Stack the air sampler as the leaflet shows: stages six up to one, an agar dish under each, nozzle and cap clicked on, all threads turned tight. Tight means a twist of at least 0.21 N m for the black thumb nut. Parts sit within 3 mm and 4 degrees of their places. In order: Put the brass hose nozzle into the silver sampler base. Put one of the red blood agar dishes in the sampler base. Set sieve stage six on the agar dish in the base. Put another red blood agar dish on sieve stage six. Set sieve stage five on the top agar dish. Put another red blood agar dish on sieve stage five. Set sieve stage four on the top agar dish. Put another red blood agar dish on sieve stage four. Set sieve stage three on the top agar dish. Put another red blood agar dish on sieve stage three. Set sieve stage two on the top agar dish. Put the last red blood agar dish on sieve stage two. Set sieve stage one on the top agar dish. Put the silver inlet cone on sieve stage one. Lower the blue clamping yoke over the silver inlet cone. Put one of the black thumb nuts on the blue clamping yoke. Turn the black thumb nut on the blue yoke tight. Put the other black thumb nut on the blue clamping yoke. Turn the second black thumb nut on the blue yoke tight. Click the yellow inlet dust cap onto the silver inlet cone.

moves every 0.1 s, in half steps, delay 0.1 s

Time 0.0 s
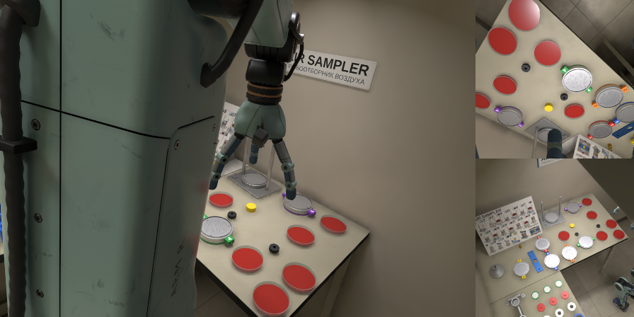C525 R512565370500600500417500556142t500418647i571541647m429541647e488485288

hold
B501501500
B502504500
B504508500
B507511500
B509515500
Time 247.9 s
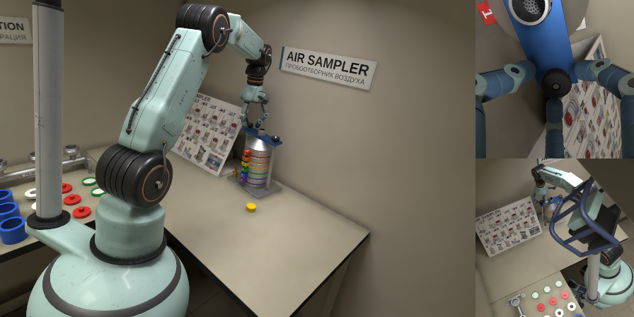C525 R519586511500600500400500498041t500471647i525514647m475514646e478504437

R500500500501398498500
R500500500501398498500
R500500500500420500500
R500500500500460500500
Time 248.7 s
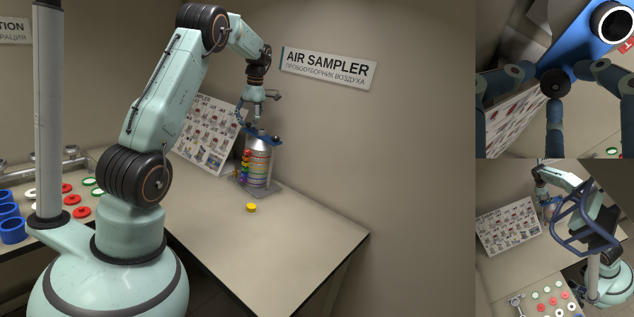C525 R519586511500600500435500424041t500471647i524514647m476514646e478504436

Rt500509500i493496500m507496500
Rt500504498i493496496m506496497
Rt500511493i483490489m516490490
Rt500519489i475486482m525486483
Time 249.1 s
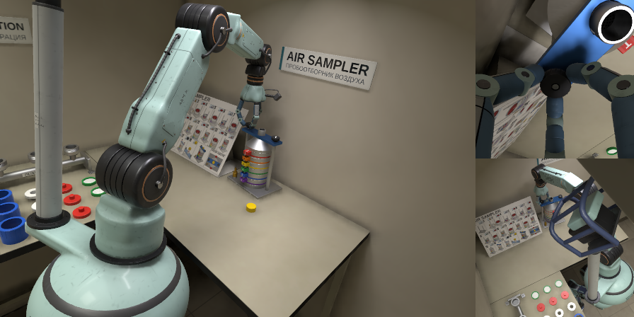C525 R519586511500600500435500424026t500480647i518510647m481511647e478504436

R500498500500524500500t500519489i475486483m525486483
R500498500500564500500t500518490m524486484
R500498500500592500500m524486485
R500498500500602500500
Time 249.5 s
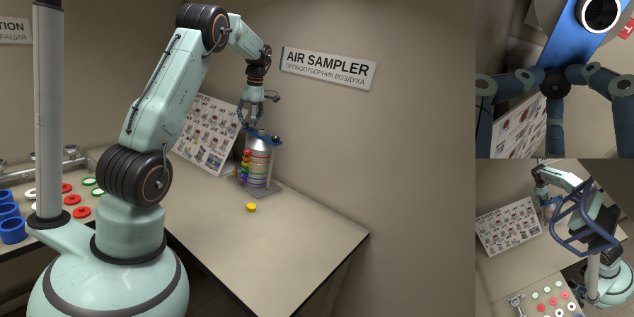C525 R519586511500600500414500448023t500481645i517509646m482510646e478504436

R500498500500602500500
R500498500500602500500
R502498501500604500500
R502498501500602500500
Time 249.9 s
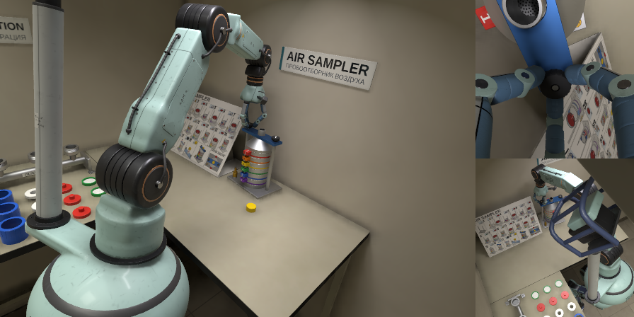C525 R519586511500600500403501522023t500481645i517509646m483510646e478504437

R502498501500602500500
R502498501500604500500
R502498501502604501500
R502498501502602501500
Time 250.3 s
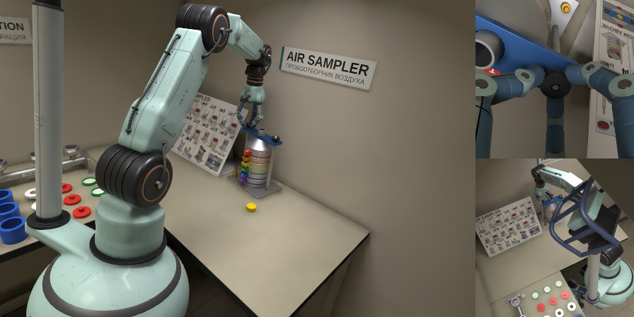C525 R519586511500600499446501584023t500481645i518509646m483510646e478504437

R502498501499602502500i474488484m523486485
R502498501499602502500
R502498501500604500500
R502498501500602500500
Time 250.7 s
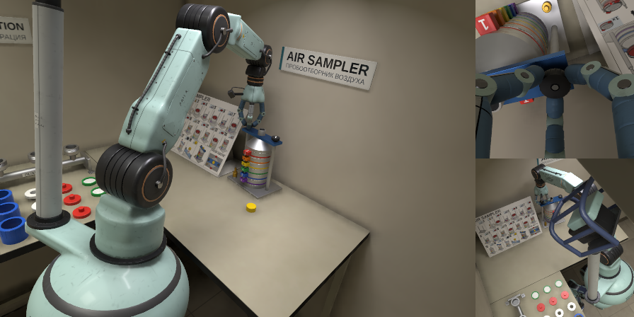C525 R519586511499600500520500598023t500481645i517509646m483510645e479504437

R502498501500602500500
R502498501500604500500
R502498501500604500500
R502500501500602500500
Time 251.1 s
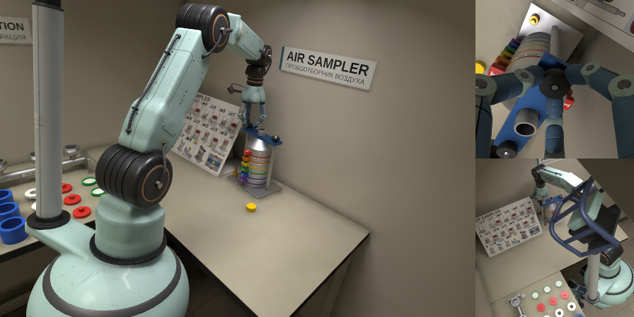C525 R519586511500600500583500556023t500481645i517509646m483510645e478504437

R502500501500602500500
R503498499500602500500
R503500499500602500500
R503500499500604500500
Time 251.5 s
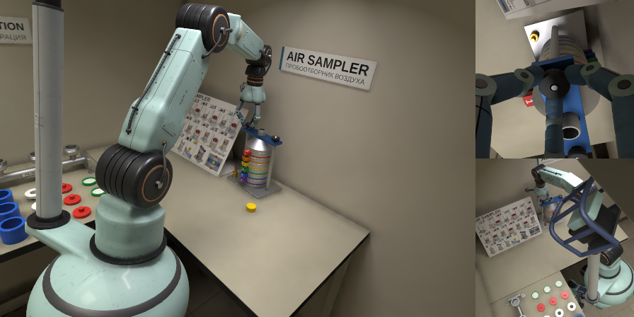C525 R519586511500600500599500483023t500480645i517509646m482509645e478504437

R503500499500578500500
R502500501500538500500
hold
hold
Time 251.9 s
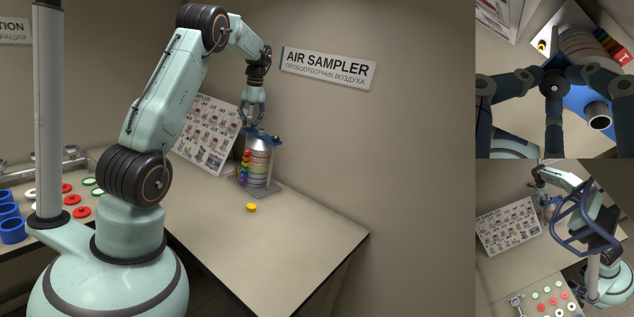C525 R519586511500600500581500441023t500481645i516509646m482509646e478504437

R503498499500500500500t500514493i481491489m519490489
Rt500505498i493497497m507496497
Rt500499500i501500500m499501500
Rt500497500i503502500m498502500
R500500500t500496500i504503500m496503500
Rt500494500i507505500m495504500
Rt500494500i505503500
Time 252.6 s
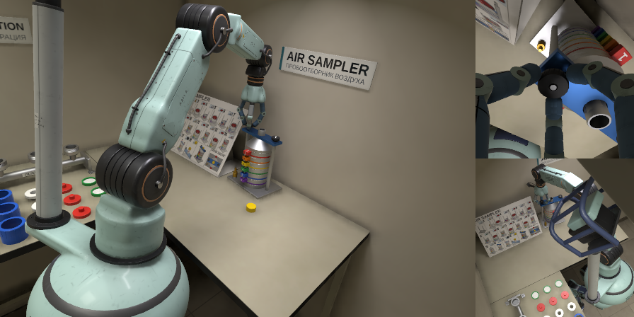C525 R519586511500600500581500441030t500476646i519511646m480511646e478504436

Rt500497501
R500500500500492500500
R500500500500458500500i501500501
R500500500500420500500m500500501
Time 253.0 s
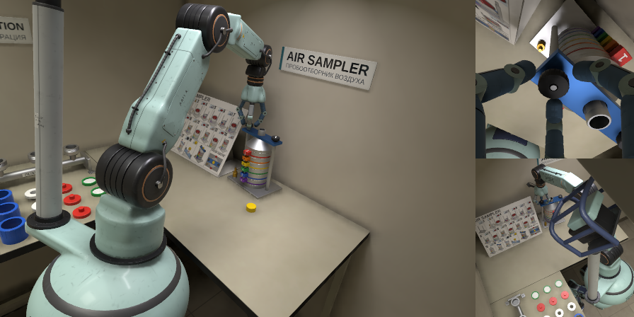C525 R519586511500600500582500443040t500472647i524514646m475514646e478504437

R500500500500400500500
R500500500500396500500
R500500500500396500500
R500500500500396500500
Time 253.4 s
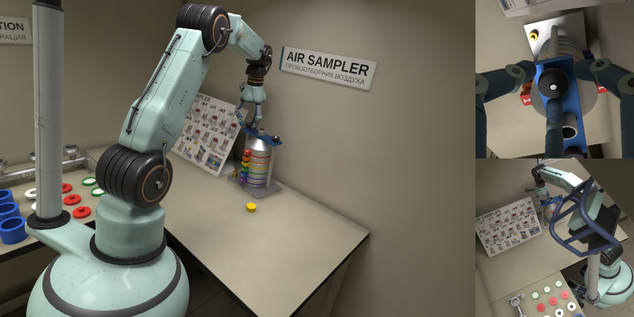C525 R519586511500600500600500506041t500472647i525514647m475514647e479504437

R500500500500396500500
R500500500501398498500
R500500500501396498500
R500500500500398500500
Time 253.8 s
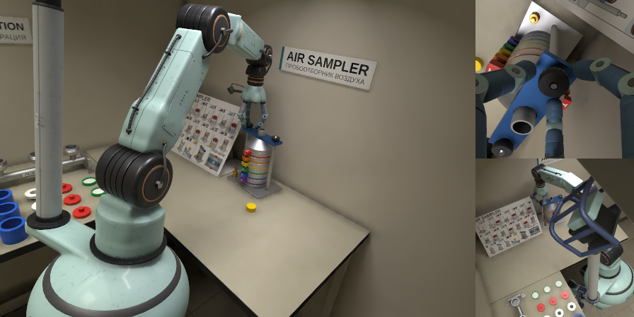C525 R519586511500600500567500574041t500472647i525514647m475514647e478504437

R500500500500400500500
R500500500500398500500
R500500500500398500500
R500500500500396500500
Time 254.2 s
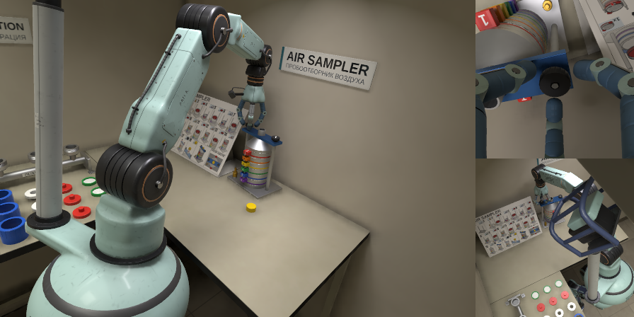C525 R519586511500600500497500600041t500472647i525514647m475514647e478504437

R500500500500396500500
R500500500501396498500
R500500500501398498500
R500498500500398500500
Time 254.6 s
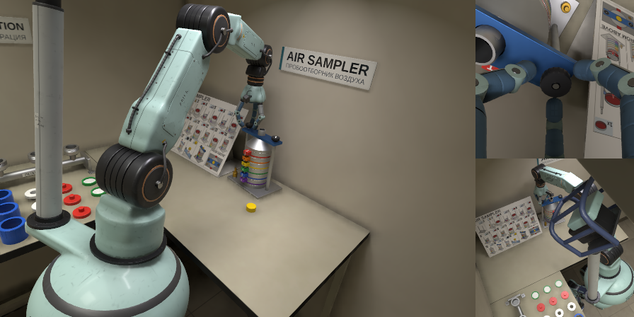C525 R519586511500600500428500569041t500472647i525514647m475514647e479504437

R500500500500398500500
R500500500501396498500
R498500499501396498500
R498500499500400500500
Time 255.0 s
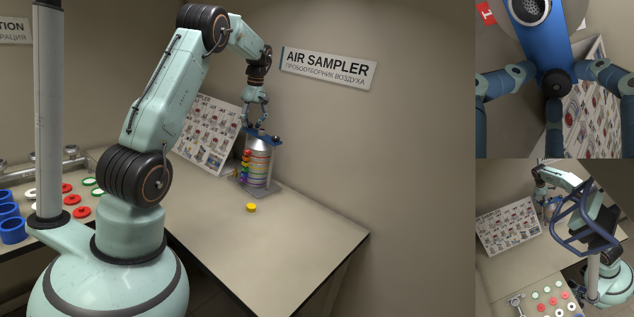C525 R519586511500600500400500498041t500472647i525514647m475514647e478504437

R500500500500398500500
R502500501500404500500
R500500500500440500500
R500500500500478500500
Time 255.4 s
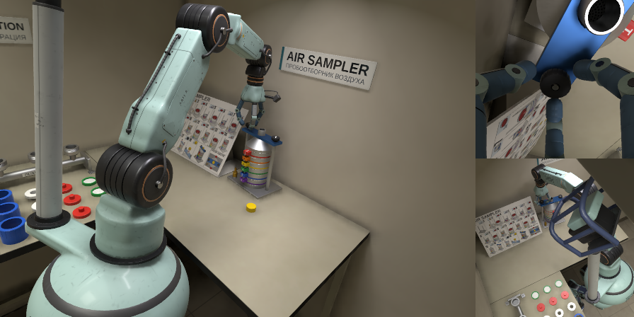C525 R519586511500600500427500431041t500472647i525514647m475514647e478504437

hold
Rt500507500i494497500m506497500
Rt500504499i497498499m504498499
Rt500510496i488493495m512493495
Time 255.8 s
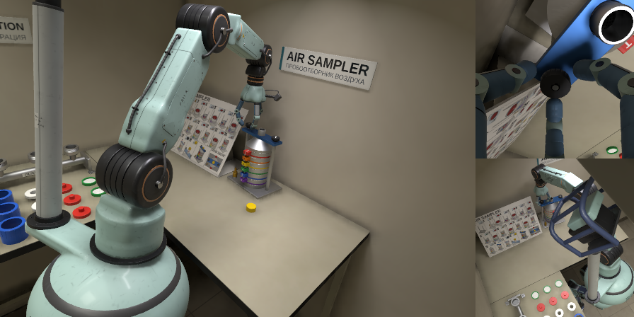C525 R519586511500600500434500424039t500473647i524513647m476513647e478504437

Rt500505500i495497500m505497500
Rt500503501i497499501m499501501
Rt500502499i495498498m505497498
Rt500510494i485492491m517491490
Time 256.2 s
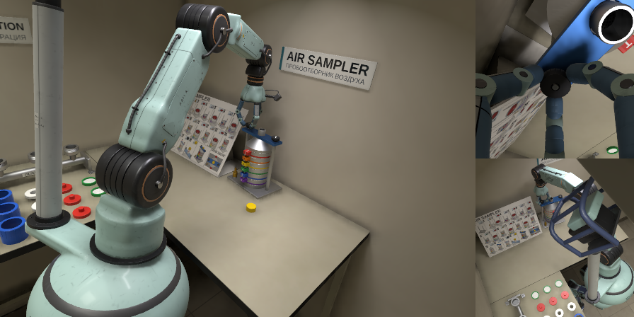C525 R519586511500600500434500425027t500479647i519510647m480511647e478504437

Rt500517490i476487484m526486484
R500500500500506500500t500517491m525486484
R500498500500542500500m524486485
R500498500500582500500
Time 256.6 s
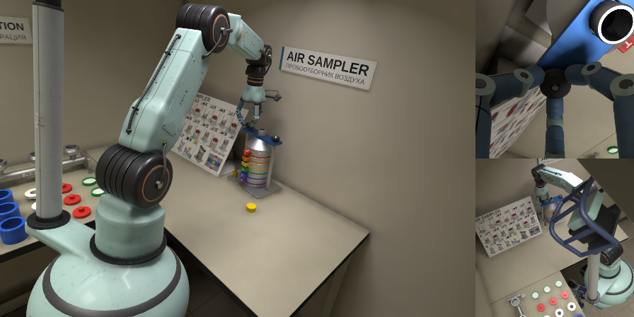C525 R519586511500600500433500426023t500481645i517509645m482510645e478504437

R500498500500600500500
R500498500500602500500
R500500500500602500500
R500500500500604500500
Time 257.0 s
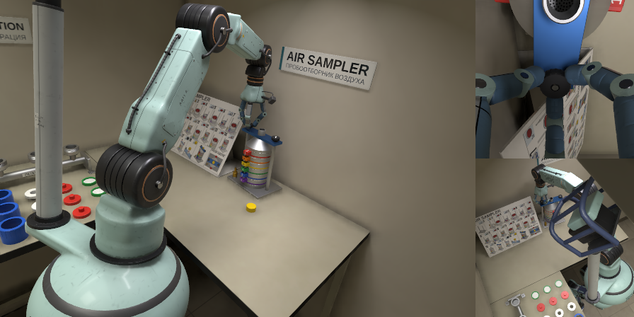C525 R519586511500600500401500483023t500481645i517509645m482510645e478504436

R502498501500604500500
R502500501500602500500
R502500501500604500500
R502500501499604502500
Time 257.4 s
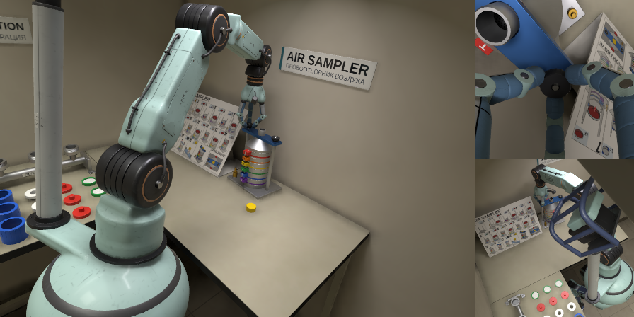C525 R519586511500600500418500557023t500481645i517509645m483510645e478504436

R502500501499604502500
R502500501500602500500
R502500501500602500500
R502500501500604500500
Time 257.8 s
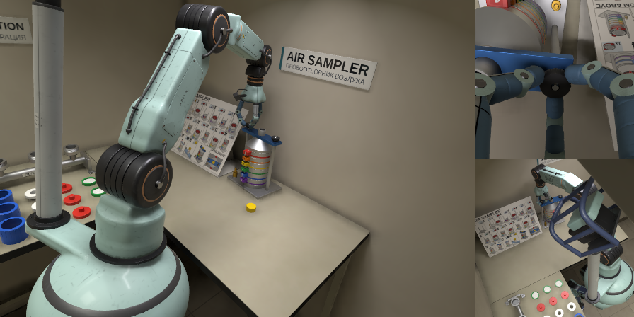C525 R519586511500600500481500598023t500481645i518509645m483510645e478504437

R502500501500604500500
R502500501500602500500i476489486m522487486
R502500501500602500500
R502500501500602500500
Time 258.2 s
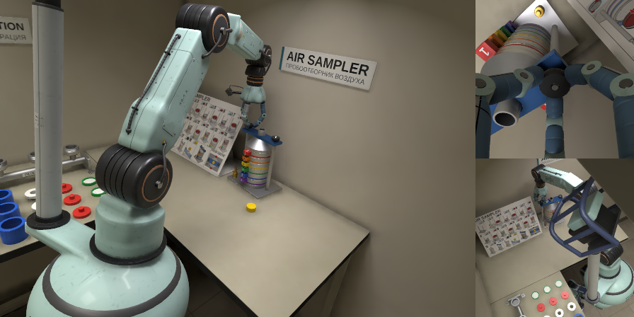C525 R519586511500600500555500583023t500480645i518509645m483510645e478504437

R502500501500602500500
R502500501500604500500
R502500501502604501500
R503500499502604501500
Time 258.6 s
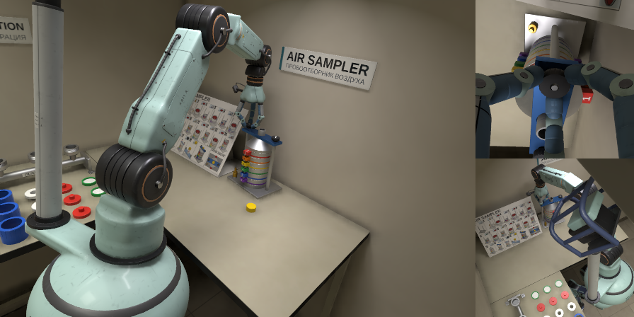C525 R519586511500600500598500521023t500480645i517509645m482509645e478504437

R503500499500602500500
R502500501500594500500
R502500501500560500500
R503500499500522500500
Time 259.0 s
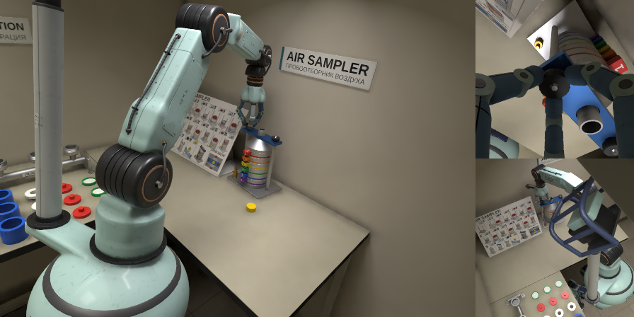C525 R519586511500600500586500448023t500480645i517509645m482509645e478504436

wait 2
Rt500513494i482492490m518491490
Rt500505498i494497497m506497497
Rt500499500i501500500m499500500
Rt500497500i503502500m498502500
Rt500496500i504502500m497502500
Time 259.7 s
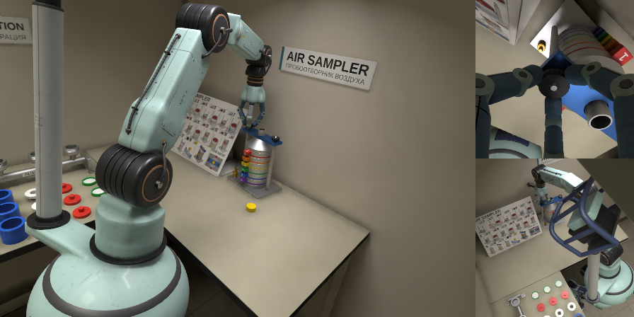C525 R519586511500600500580500440026t500479645i518509645m481509645e478504436

hold
hold
Rt500499500i502502500m498502500
R499500502500492500500t500498501i503502501m498502501
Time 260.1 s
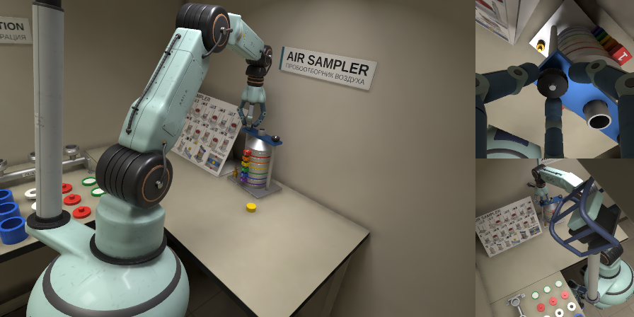C525 R520586511500600500580500440033t500475645i521511645m478511645e478504436

R499500502500456500500t500497501i503502501m498502501
R498500499500418500500i502502501m498502501
R498500499500402500500
R500500500500398500500
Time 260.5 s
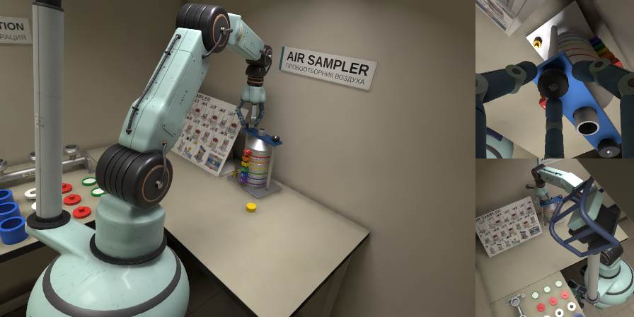C525 R519586511500600500595500468039t500473646i524513646m476513646e478504436

R502500501500398500500i501501500
R500500500500396500500t500499500
R500500500500396500500
R500500500500398500500
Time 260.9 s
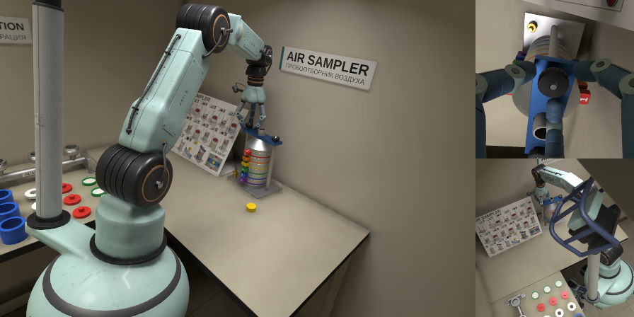C525 R519586511500600500590500544041t500472646i524514646m475514646e479504437

R500500500500398500500
R500500500501396498500
R500500500501398498500
R500500500500396500500
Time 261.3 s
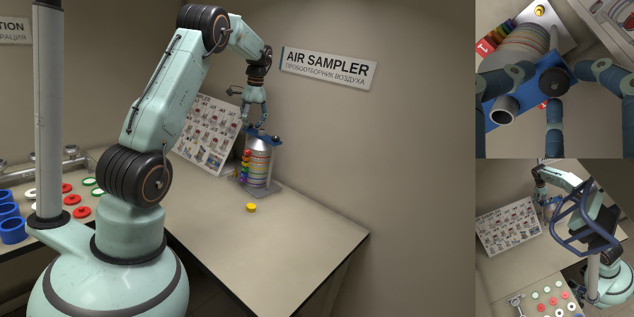C525 R519586511500600500535500594041t500471646i525515646m475514646e479504437

R500500500500396500500
R500500500500398500500
R500500500500398500500
R500500500501398498500
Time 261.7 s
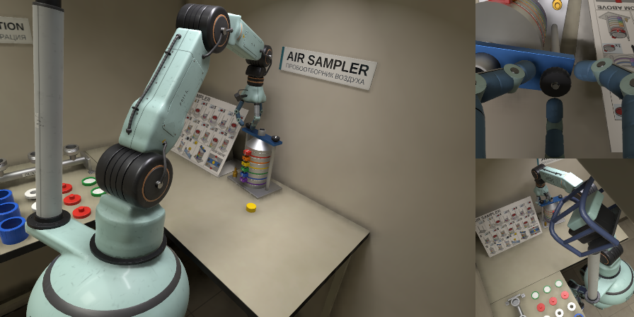C525 R519586511500600500458500591041t500471646i525515646m475514646e479504437

R500500500501396498500
R498500499500398500500
R500500500500398500500
R500500500501396498500
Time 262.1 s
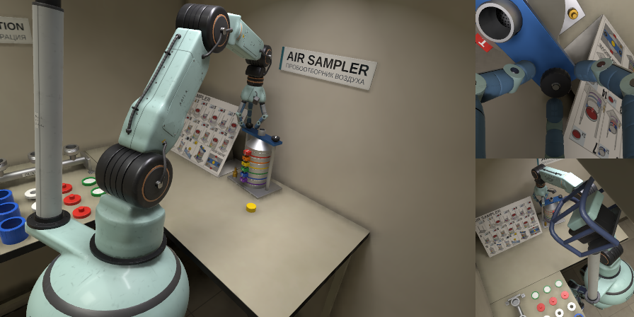C525 R519586511500600500407500537041t500471646i525515646m475514646e478504437

R500498500501396498500
R500498500500398500500
R500500500500398500500
R500500500500404500500
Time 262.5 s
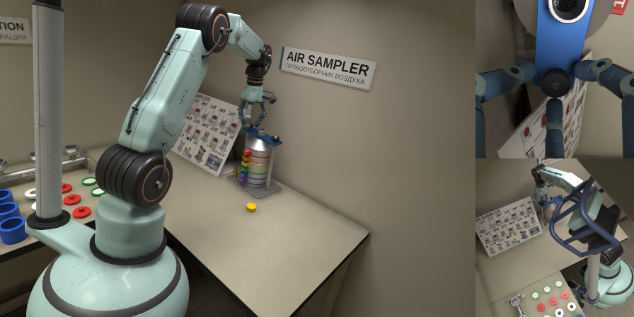C525 R519586511500600500408500461041t500471646i525515646m475514646e478504437

R500500500501442498500
hold
R500500500500496500500
Rt500505500i496497500m505497500
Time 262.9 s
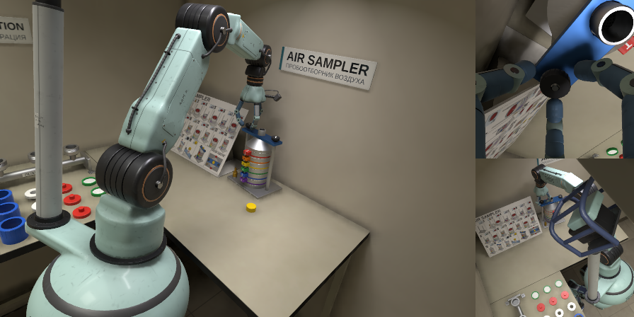C525 R519586511501600500435501424041t500471646i525515646m475514646e478504436

Rt500511500i491494500m510494500
Rt500511500i491494500m510494500
Rt500502500i497499500m503498499
Rt500505497i492496495m510495494
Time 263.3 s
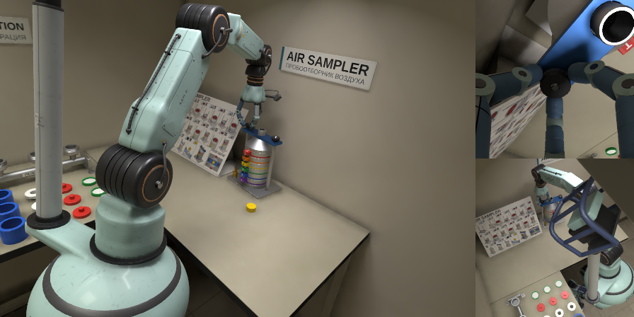C525 R519586511500600500435500424027t500479647i519511647m481511647e478504437

Rt500511494i485492491m517491490
R500500500500508500500t500512493i484491490m518490489
R500498500500544500500i485492492
R500498500500582500500t500510495m517490491
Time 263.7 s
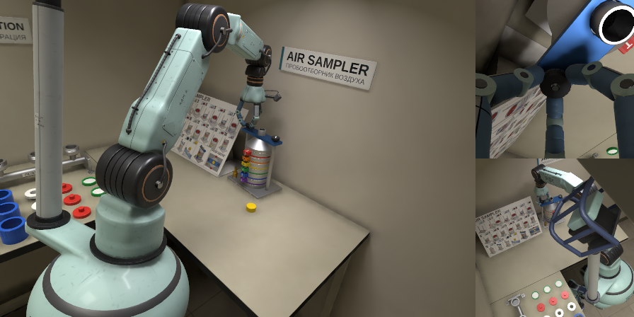C525 R519586511500600500433500425024t500480645i518510645m482510646e478504437

R502498501500598500500m516490491
R502498501500602500500t500511495i484492491m517489490
R500498500500602500500t500513493i481491489m520488488
R500498500500602500500t500515492i478489487m522487486
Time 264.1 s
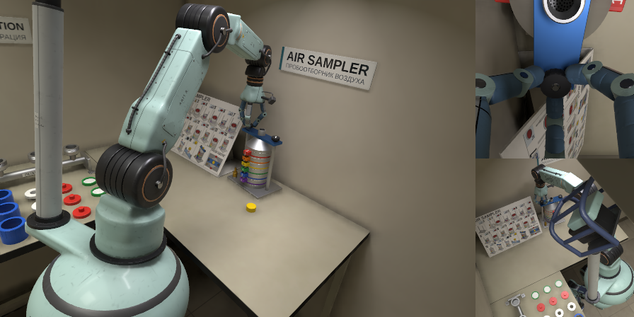C525 R519586511500600500401500484024t500481645i518509645m482510646e478504437

R502498501500604500500t500516492i477489486m523486485
R502498501500602500500
R500498500500602500500
R500498500500602500500
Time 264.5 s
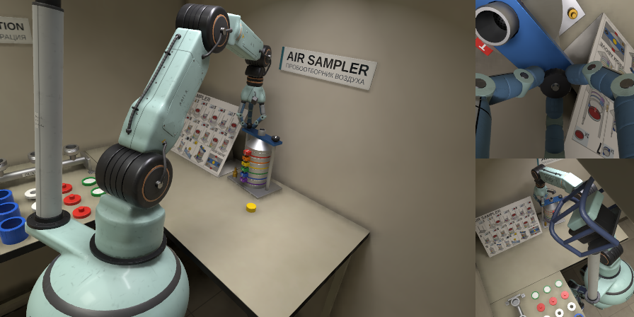C525 R519587511500600500418501558024t500481645i518509645m483510645e478504437

R502498501499604502500
R502498501501602503500
R502498501500602500500
R502498501500602500500
